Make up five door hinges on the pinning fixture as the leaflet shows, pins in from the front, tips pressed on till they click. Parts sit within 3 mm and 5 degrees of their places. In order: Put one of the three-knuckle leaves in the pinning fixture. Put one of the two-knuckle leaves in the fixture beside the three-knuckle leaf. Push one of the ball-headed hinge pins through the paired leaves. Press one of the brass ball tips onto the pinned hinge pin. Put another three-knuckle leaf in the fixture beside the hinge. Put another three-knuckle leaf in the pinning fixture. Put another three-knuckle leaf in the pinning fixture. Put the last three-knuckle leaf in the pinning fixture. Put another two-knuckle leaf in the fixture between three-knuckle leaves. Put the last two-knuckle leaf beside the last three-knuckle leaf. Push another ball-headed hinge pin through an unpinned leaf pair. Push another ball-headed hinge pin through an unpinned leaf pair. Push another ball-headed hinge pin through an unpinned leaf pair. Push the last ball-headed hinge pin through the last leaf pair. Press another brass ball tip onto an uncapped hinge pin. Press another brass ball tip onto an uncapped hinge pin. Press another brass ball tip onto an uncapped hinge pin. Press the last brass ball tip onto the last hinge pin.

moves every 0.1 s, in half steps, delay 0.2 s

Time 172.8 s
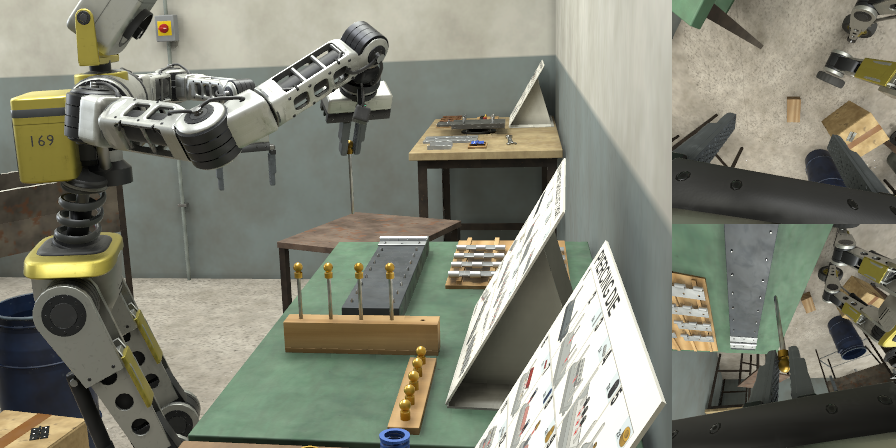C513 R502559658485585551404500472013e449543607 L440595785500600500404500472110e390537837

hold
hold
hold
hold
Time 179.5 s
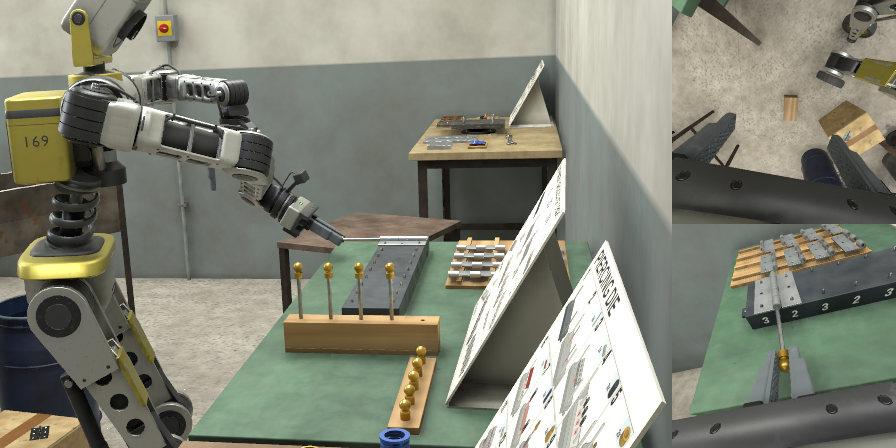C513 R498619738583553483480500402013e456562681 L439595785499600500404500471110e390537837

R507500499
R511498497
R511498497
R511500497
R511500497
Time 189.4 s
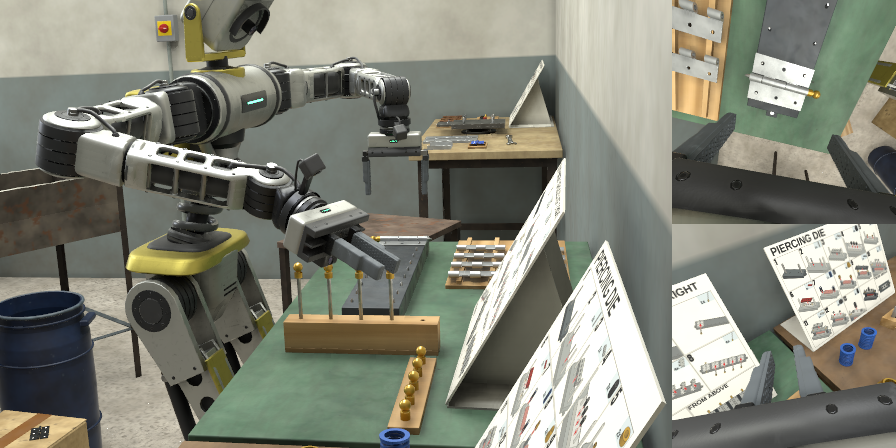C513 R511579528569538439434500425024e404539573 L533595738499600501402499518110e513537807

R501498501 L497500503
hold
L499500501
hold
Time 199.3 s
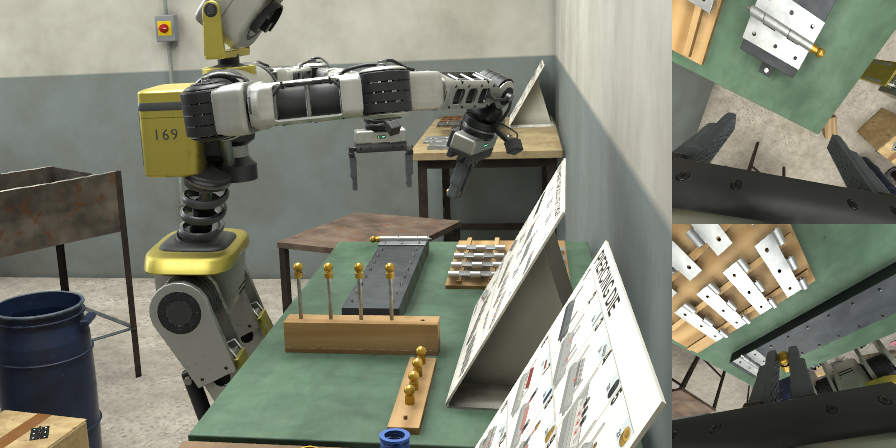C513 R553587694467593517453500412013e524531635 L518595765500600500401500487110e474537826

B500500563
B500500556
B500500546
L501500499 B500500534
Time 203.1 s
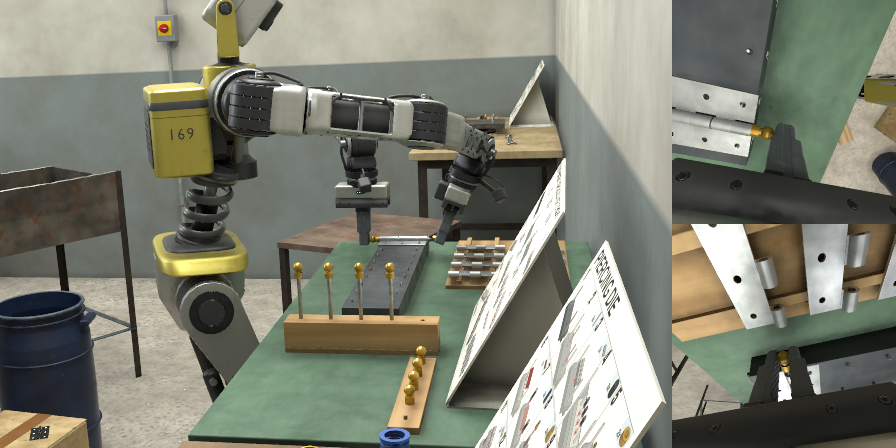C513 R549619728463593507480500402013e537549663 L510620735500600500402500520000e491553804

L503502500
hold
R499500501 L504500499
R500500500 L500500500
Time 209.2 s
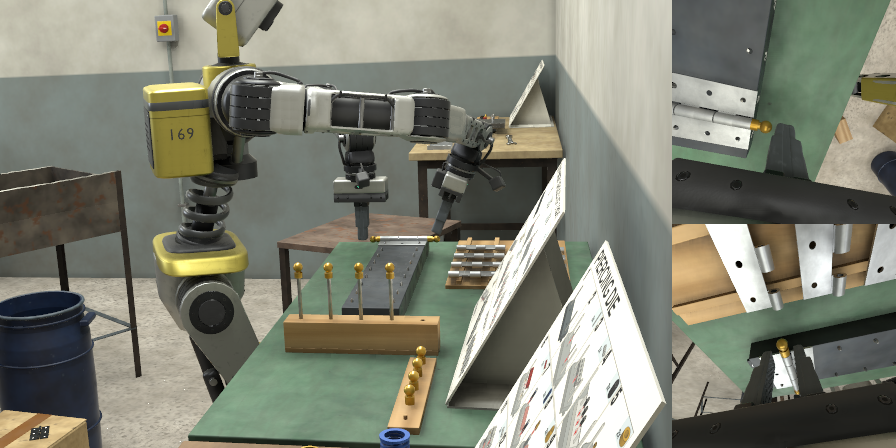C513 R548606727463593508480501402024e538542659 L509615736500600500402500520000e491550805

R491414497 L499460501500500500529
R494416497e500456494 L500462500500500500526
R496436499e499462499 L499470499
R497460497 L499482499
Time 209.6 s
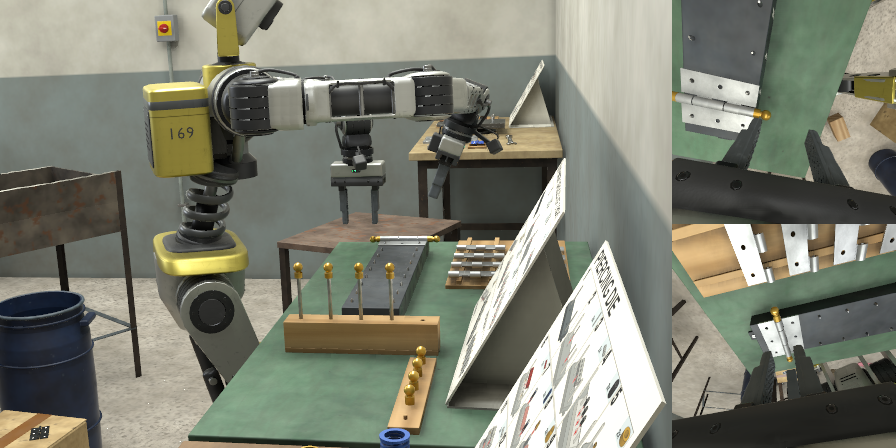C513 R547589726464593508480501402024e539532656 L509607736500600500402500520066e491545806

R499482499 L501492499
L500498500
hold
hold
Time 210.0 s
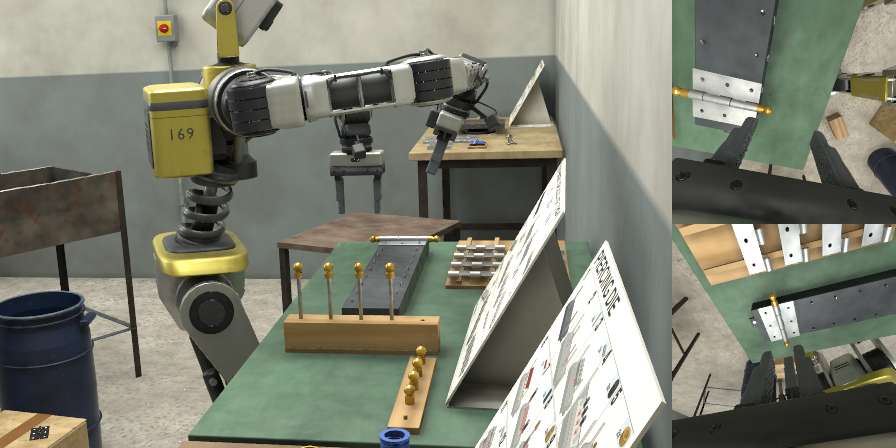C513 R546581726463593508480500402024e538529655 L508603736500600499402500520066e491544806

hold
B500500494
B500500483
B500500471
R500500497 L501500499 B500500461
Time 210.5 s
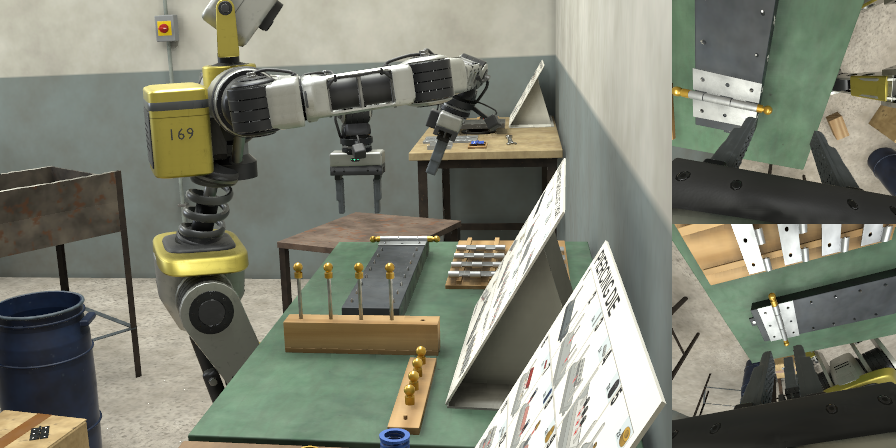C513 R546582725463593508479500402024e537529653 L509603735500600499402500521066e494544805

R500500497 L501500499 B500500451
B500500443
R501500499 B500500435
B500500430
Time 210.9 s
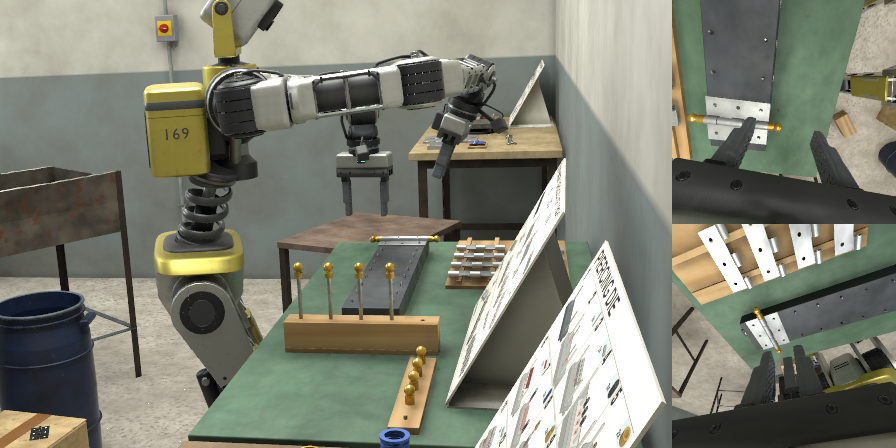C513 R549582708465593514464500407024e530529639 L514603724500600499407500536066e508544796

B500500426
L500500497 B500500424
R499500499 B500500424
L500500500 B500500426
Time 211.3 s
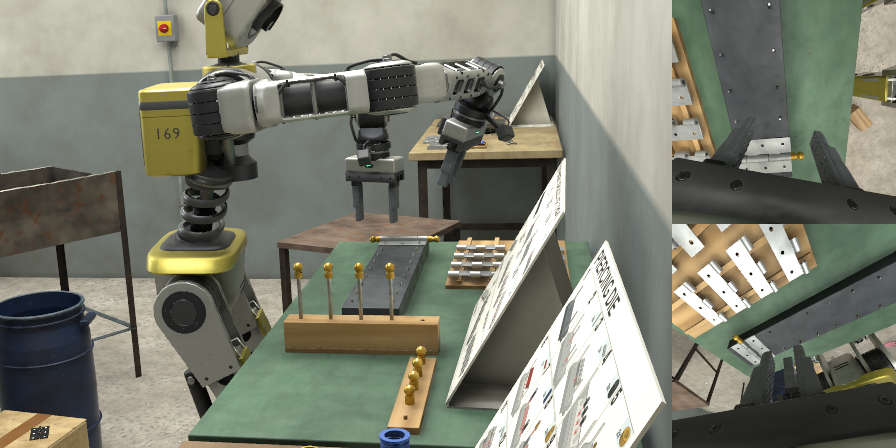C513 R549582686468593520447500415024e514529620 L517603708500600499416500554066e528544777

B500500430
B500500435
B500500442
R501500501 B500500450
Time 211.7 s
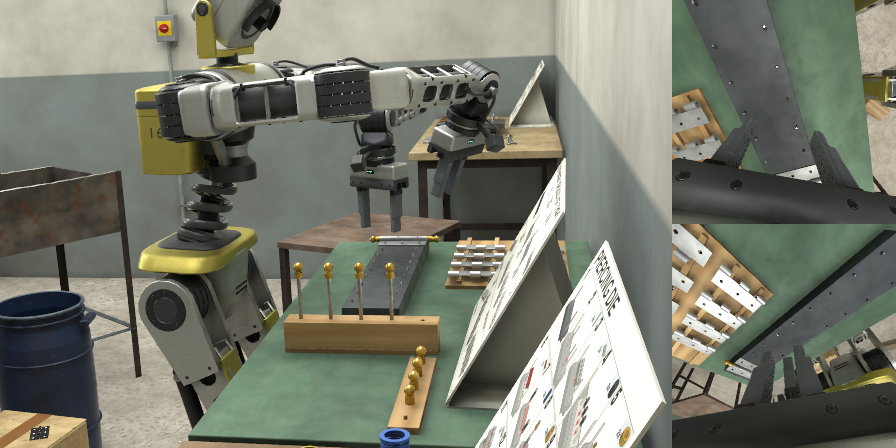C513 R543582661474593527429501429024e495529605 L517603691500600500430500571066e543544756

B500500460
R500500503499500501500 B500500471
L500500503 B500500483
R501500501
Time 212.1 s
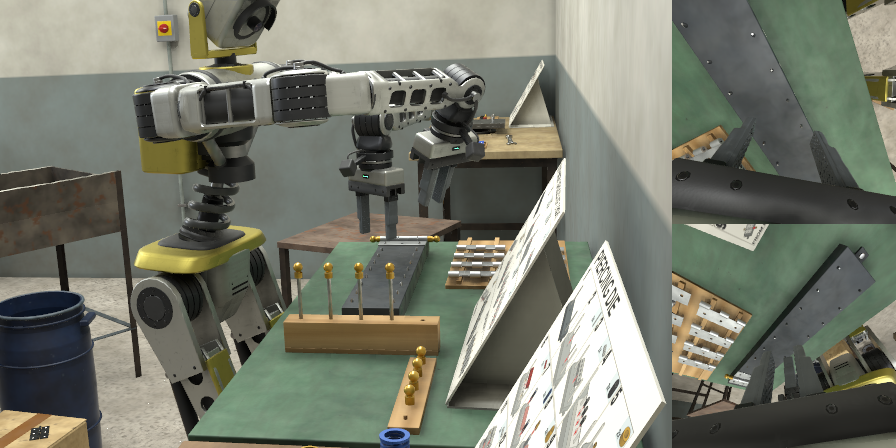C513 R536582647478593530420500440024e482529599 L515603679500600500440500580066e550544742

hold
hold
hold
R499500496 L503500503500498500504
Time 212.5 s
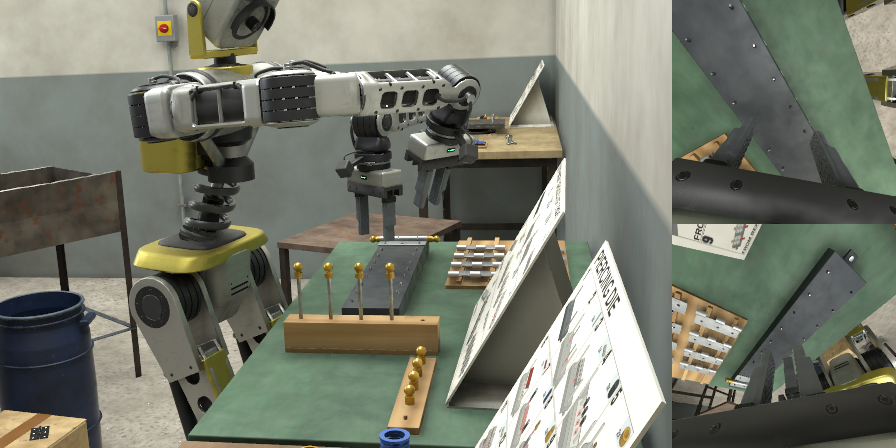C513 R535582645478593530419500442024e482529599 L515603678500600500442500581066e550544741

R493498482501506501500 L516502515500494500500
R487496462503512500505 L531502528500488500505
R481496442503518500500 L546504539500480500500
R478496428504520501503 L554506548500476500506
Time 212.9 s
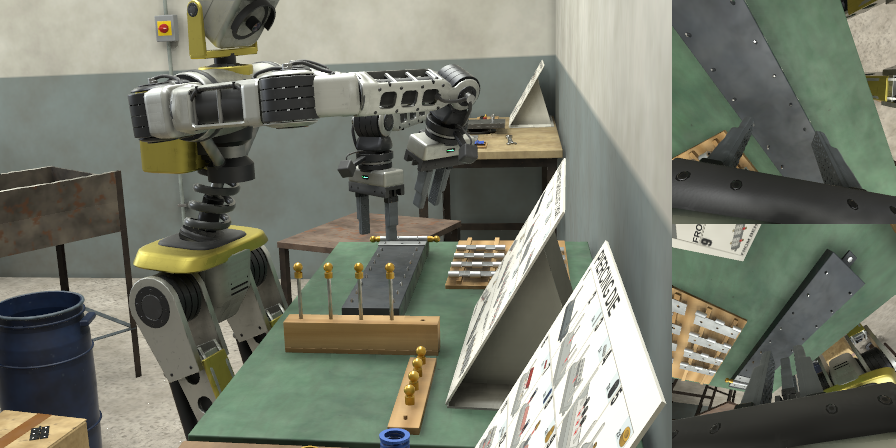C513 R534581642478592532417500444024e479530595 L517603681500600500439500579075e550544746

R477498421506522503500e446500452 L563506553500474500500
R477498418506524500500e445498454 L568506556500474500507
R474496415506524500500e442502457 L567504558501472499500
R471498413506524503500e445504462 L563504559501472499506
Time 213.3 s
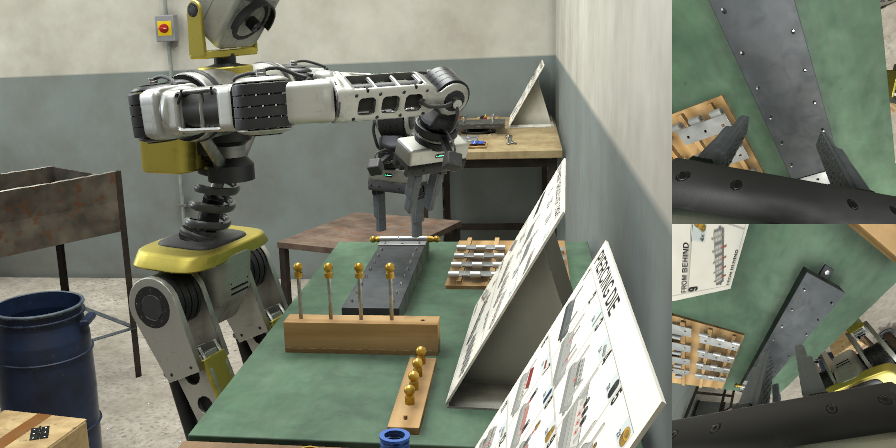C513 R529581626484591538409501459027e467530585 L530605691500600499426500567088e547543764

R471500413506524503500 L563504559500472500500
R473500414504524501503 L564504560500472500506
R473500414504526501500 L565506562501472499500
R477498412504526501504 L567506560501472499507
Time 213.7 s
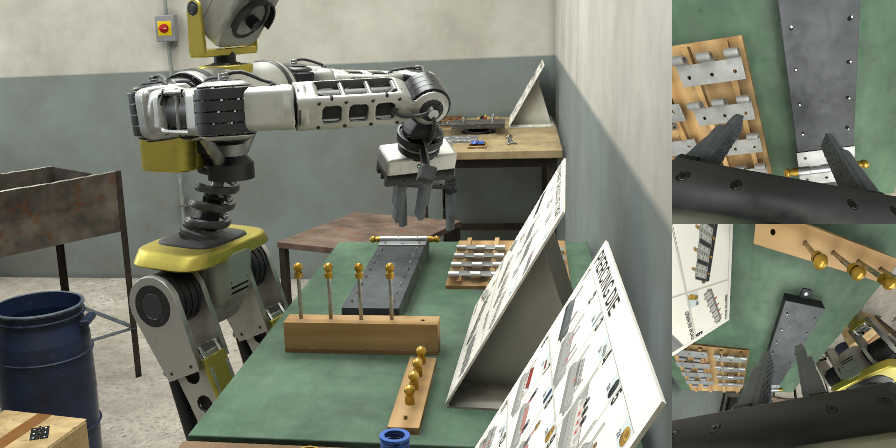C513 R523580607491589544403502476027e455531577 L544606704500600499413500549100e541541778

R477498412504524501500e463502486 L568504559500472500500
R475498414504524501503e469498489 L568506559500474500503
R474496418504524501500e473500490 L565516556501480499500e485498521
R477494421504524501500e479502493 L561526549501486499500
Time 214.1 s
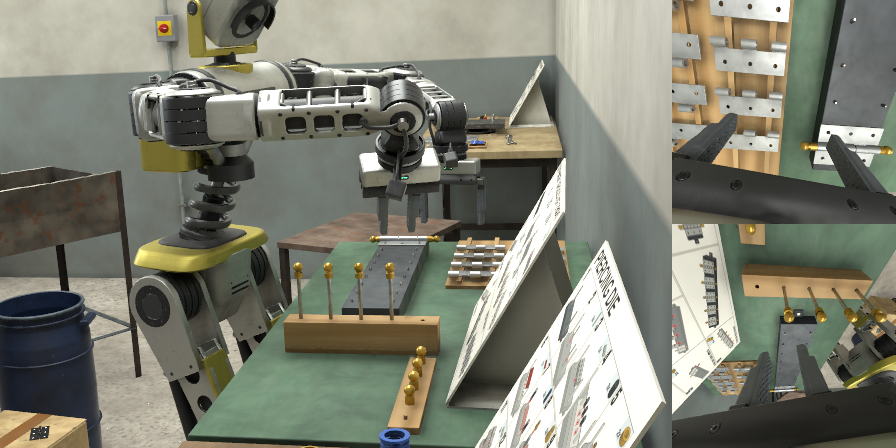C513 R518580588499587549400501496032e446532574 L559607718500600499404500530110e536541786

R480496427506522500500e484500496 L545540534500492500500
R481500436504518501500 L527552518
R484500451501514501504 L514546506
R487500465501510501500 L504538501
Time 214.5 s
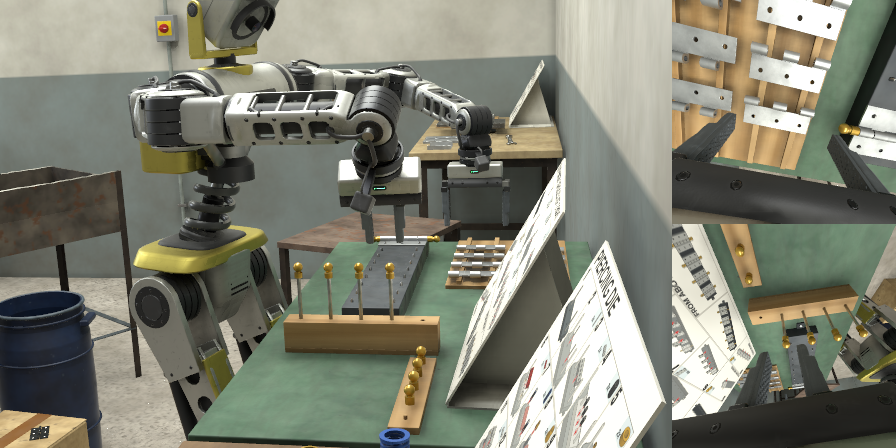C513 R512579571508585552401501513032e443533573 L570614727499600500402500521110e535543787

R493500482500506500497 L500528500
R499500496500502500500 L500520500
L499518501
L499518501
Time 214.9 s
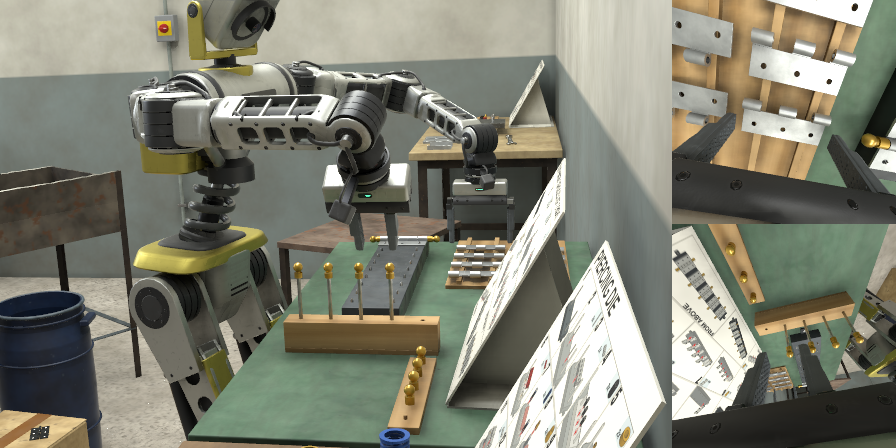C513 R510579565511585552402500520033e442533572 L572622727500600500402500521110e536545786

hold
hold
L499500499
hold
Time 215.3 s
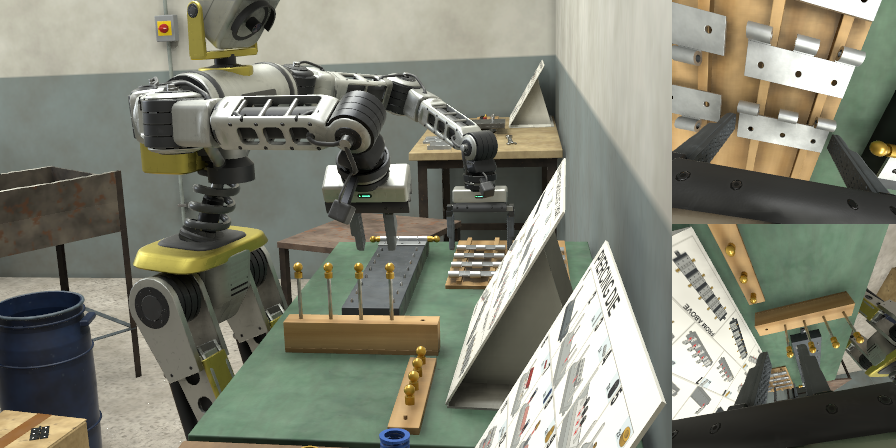C513 R510579565510585552402500520033e442533572 L571624727500600500402500521110e536546786

hold
L501502499
L503502497500500500481
hold
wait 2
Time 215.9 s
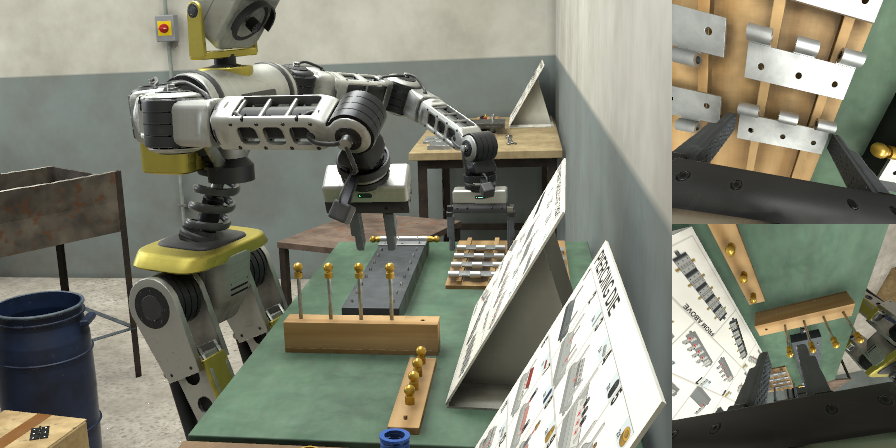C513 R510579565510585552402500520033e442533572 L572625727500600500402500521100e536546785

hold
hold
L500482500
L500460500
L494442497
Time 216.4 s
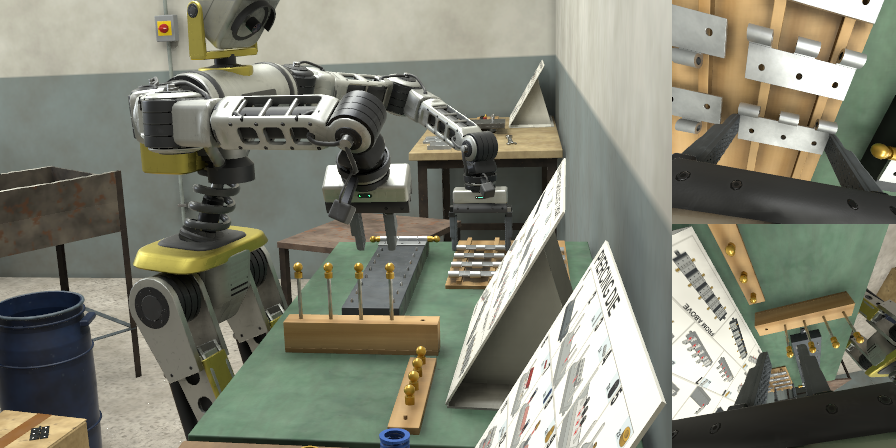C513 R510579565510585552402500520033e442533572 L572623727500600500402500521100e536545786

L483438494
L457458486
L432482478501498501500e494488509
L422496474
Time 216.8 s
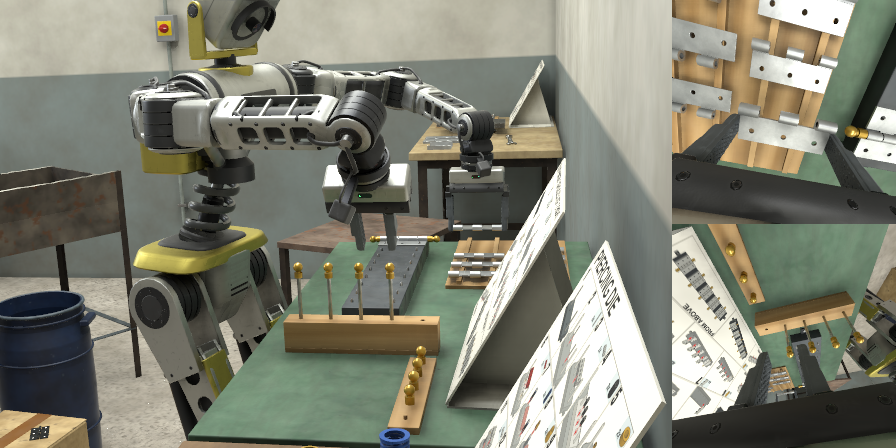C513 R510579565510585552402500520033e442533572 L567612725500600500402500521100e534542788

L422500474
L421500475500500500500
L422496474
L421496472
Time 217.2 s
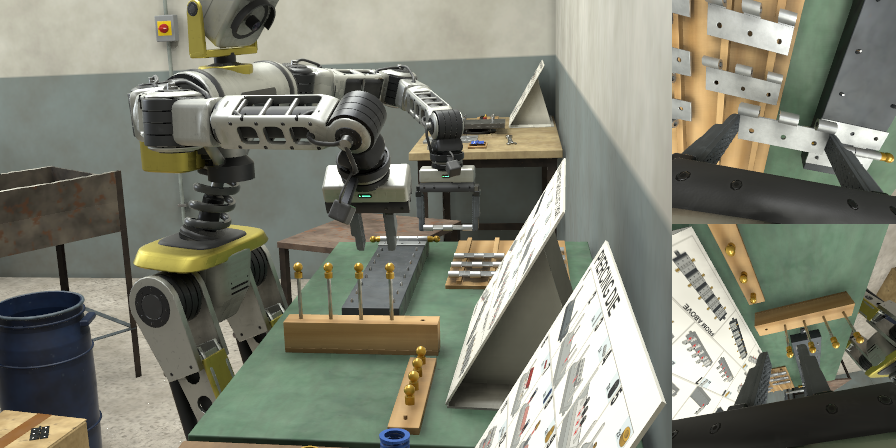C513 R510579565510585552402500520033e442533572 L550611720500600500402500520100e534542789

L419496474
L429504478
L445514482
L465524488
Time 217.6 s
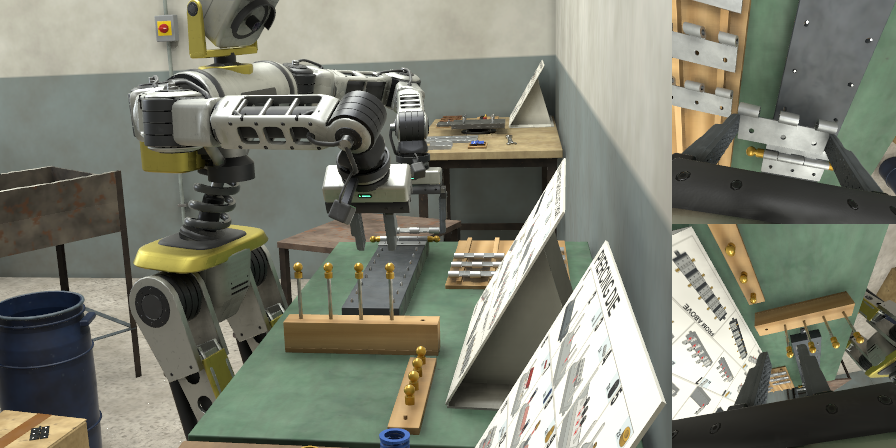C513 R510579565510585552402500520033e442533572 L531612714501600500402500520100e536544785

L480528492
L493518496
hold
L500498500
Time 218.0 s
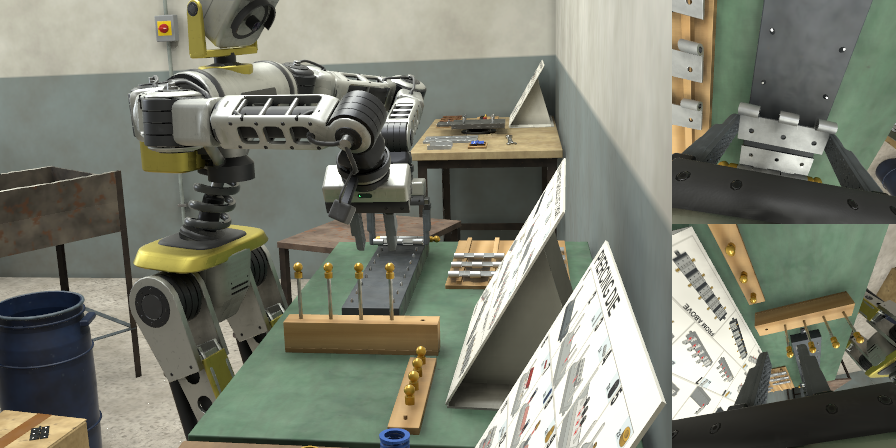C513 R510579565510585552402500520033e442533572 L527616712500600500402500520100e538547782

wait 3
L500500500500498500500
L499504499
L497506497
L499508499
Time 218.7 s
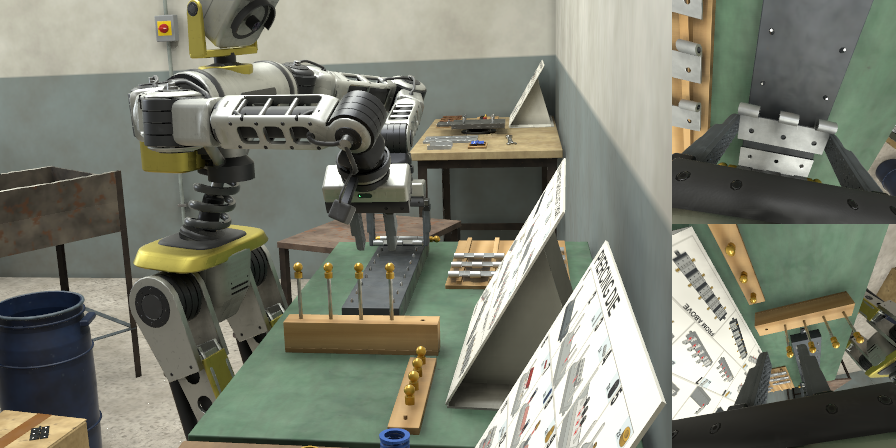C513 R510579565510585552402500520033e442533572 L527617712500600500402500519100e538547782

L499508499e503496497
L497508500
L500508500
L499508501
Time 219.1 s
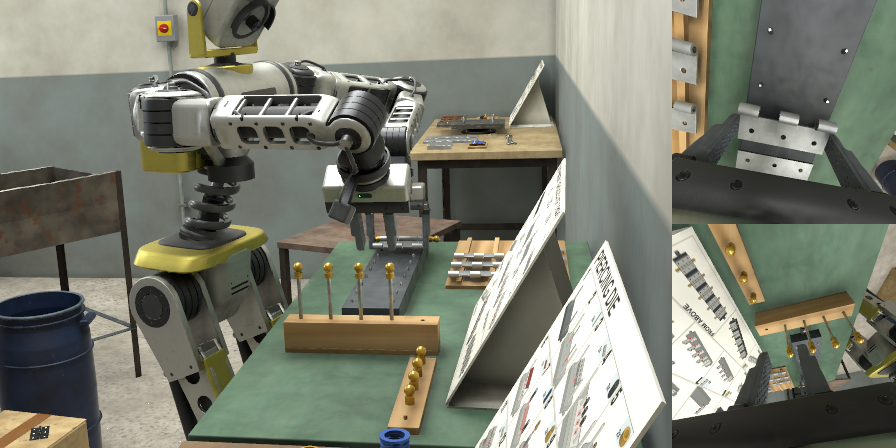C513 R510579565510585552402500520033e442532572 L527618712500600500402500519100e538547781

L497506500
L499508499
L499508499
hold
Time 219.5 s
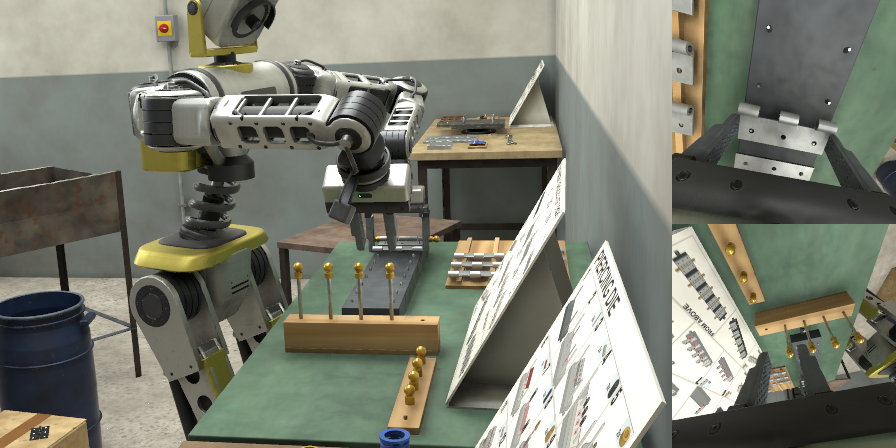C513 R510579565510585552402500520033e442532572 L527620712501600500402500519100e538548781

L500500500
hold
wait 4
L499500499500500500514
hold
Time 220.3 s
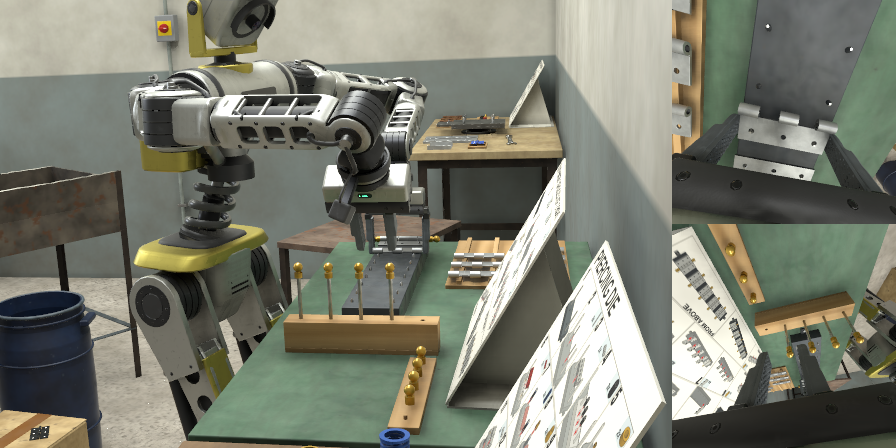C513 R510579565510585552402500520033e442532572 L527620712500600500402500519101e538548781

hold
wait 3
L499478501
L504456501
L525454500
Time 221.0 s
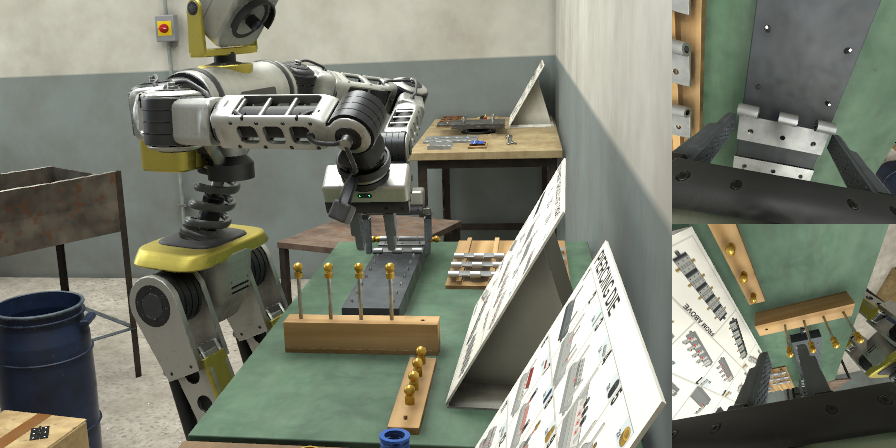C513 R510579565510585552402500520033e442532572 L527618712500600500402500519110e538547781

L551464497
L575478498
L590492497500502500500
L596498497
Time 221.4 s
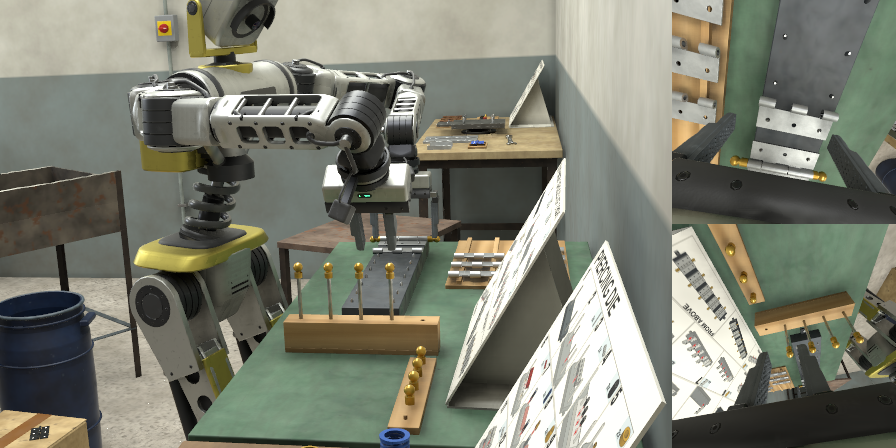C513 R510579565510585552402500520033e442532572 L534611712500600500402500519110e538544783

L596500497
L596500497
L588504497
L564524498500500500500e511502480
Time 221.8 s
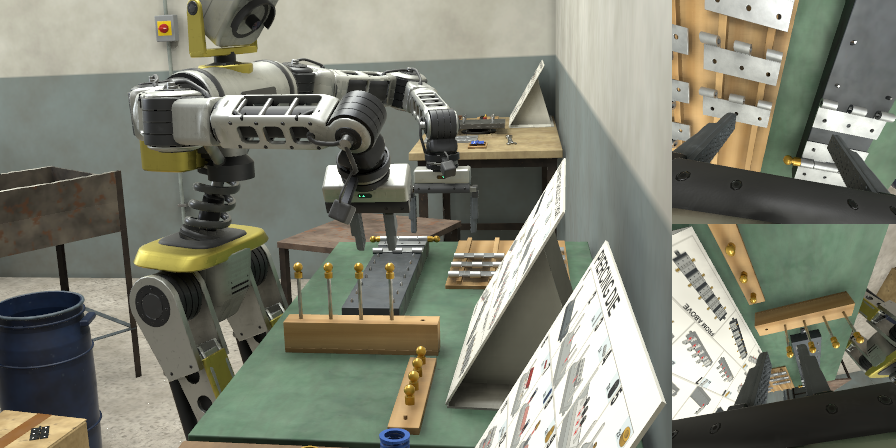C513 R510579565510585552402500520033e442532572 L558610711500600500402500520110e540543780

L537544500
L517548500
L504544501
L499532501
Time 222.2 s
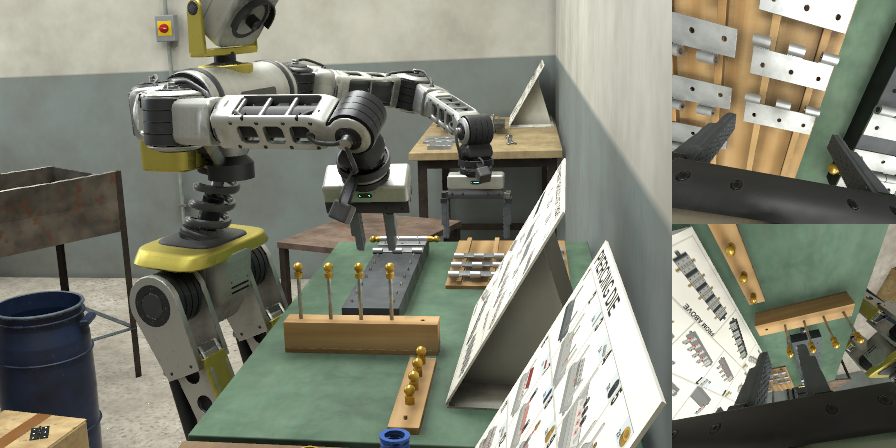C513 R510579565510585552402500520033e442532572 L568618711499600500402499520110e542545775

L500522500
L500518500
L500516500
L500510500
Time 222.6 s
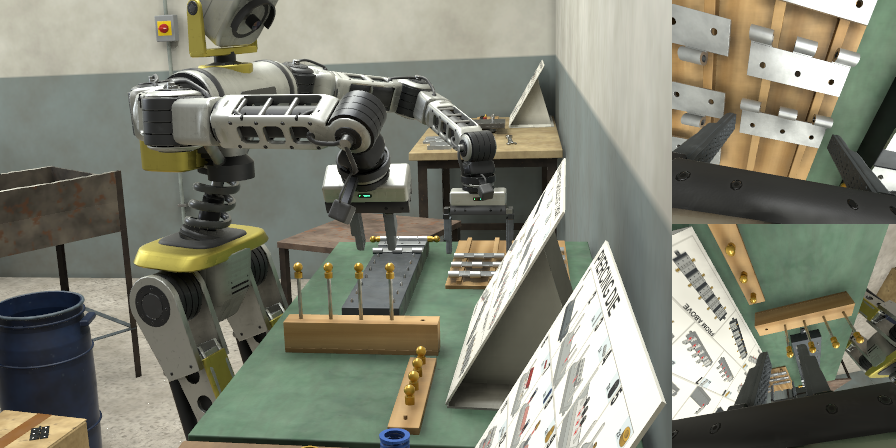C513 R510579565510585552402500520033e442532572 L568624711500600500402500520110e542548774

hold
hold
hold
L503498500500502500500
L504498499500502500481
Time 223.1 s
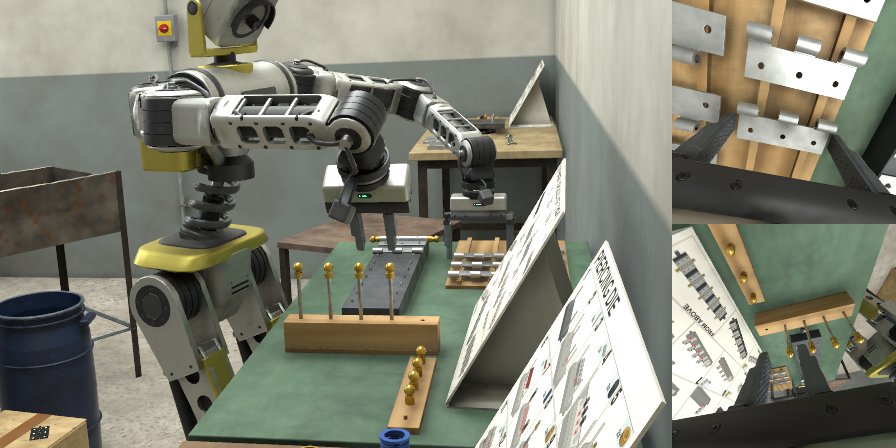C513 R510579565510585552402500520033e442532572 L568625711500600500402500520110e542548774

L501498499
hold
hold
hold
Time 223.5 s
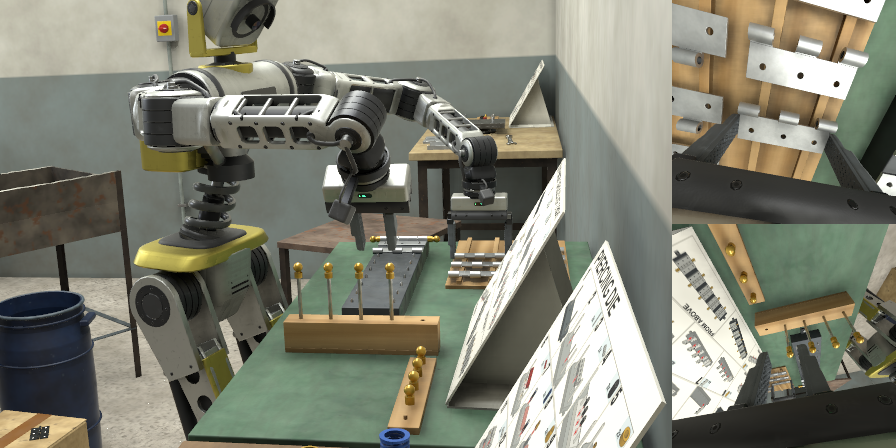C513 R510579565510585552402500520033e442532572 L568625711500600500402500521100e542548774

hold
L500478500
L499454499
L491440494
L477440489
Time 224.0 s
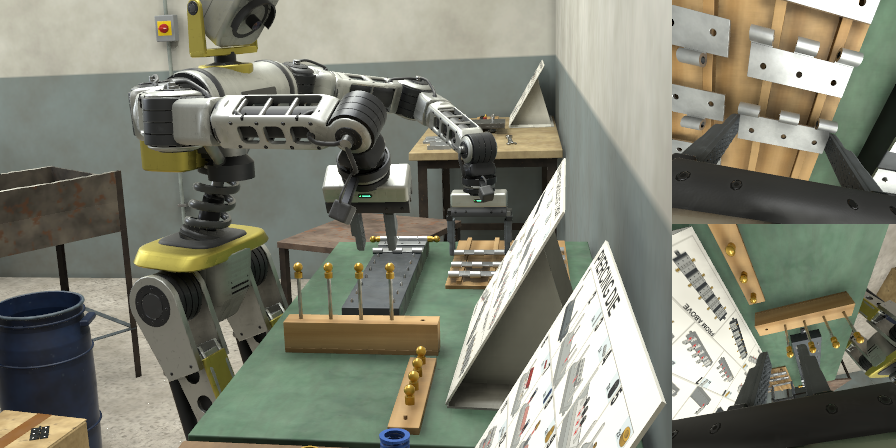C513 R510579565510585552402500520033e442532572 L568620711500600500402500521100e542546775

L453460476
L430484465
L419496460
L419500460e511502477
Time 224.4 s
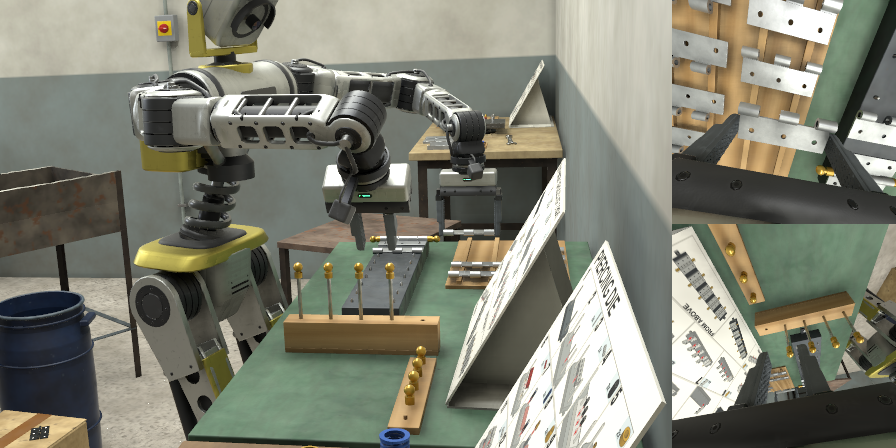C513 R510579565510585552402500520033e442532572 L556611705500600500402500521100e542544775

L418500461499498501500e513502470
L419498460
L419496460
L422496459500500500500
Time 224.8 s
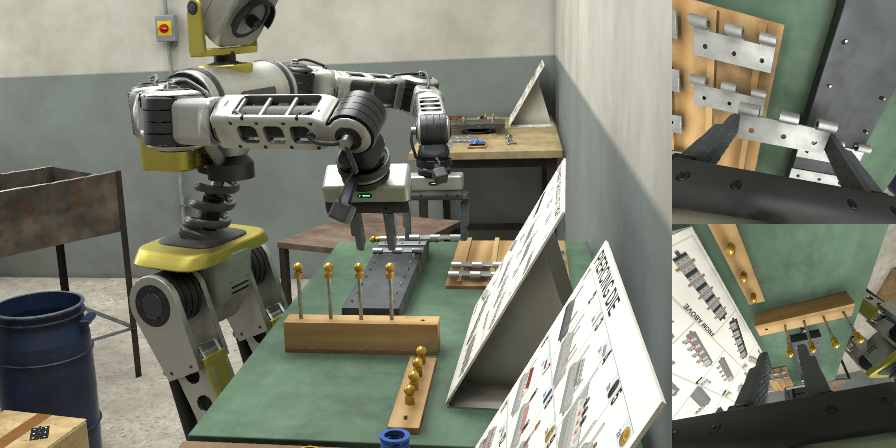C513 R510579565510585552402500520033e442532572 L538611696500600500402500520100e545545768

L432504464
L442514471
L462524482
L479528490
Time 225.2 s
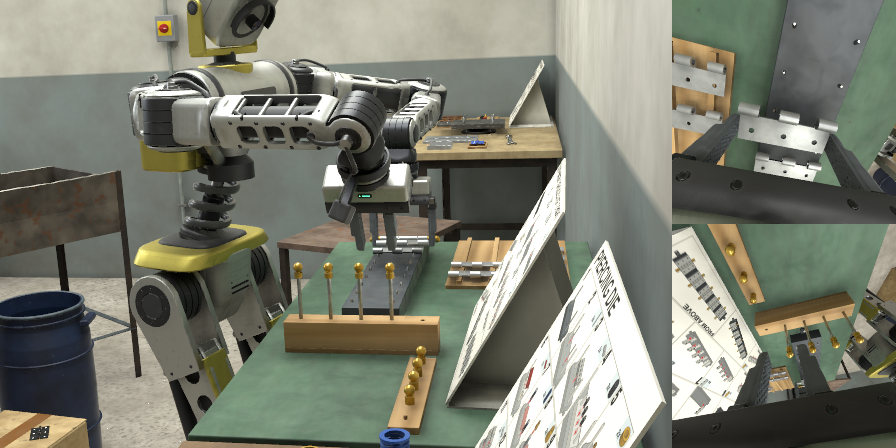C513 R510579565510585552402500520033e442532572 L524613689500600500402500520100e548549757

L490518496
hold
hold
hold
